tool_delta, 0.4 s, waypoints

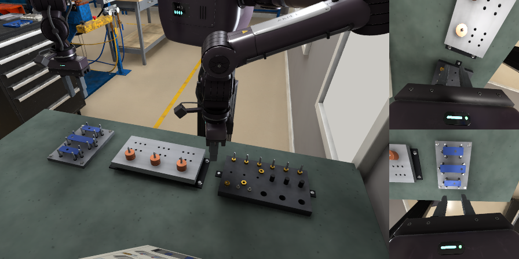R -389 388 697, 0 100 0, -99 0 16, 34. L 50 456 481, 0 100 0, 0 0 100, 24. Base. Camera 571, 0 61 79, 100 0 0

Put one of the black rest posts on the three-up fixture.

R500500500 L388487500500500445500 B500500500
